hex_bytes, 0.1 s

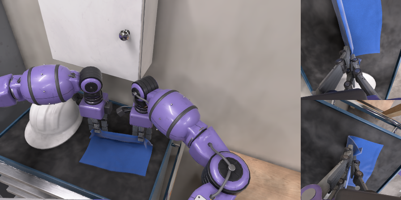R 20 691 543, 1 100 2, -16 2 -99, 2. L -155 690 571, 0 100 2, -16 2 -99, 0. Camera 1740, 5 67 74, 100 -8 0

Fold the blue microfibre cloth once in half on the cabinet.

8018338127BE7FD7FFF4A7FB8328107BE8007FEFFF
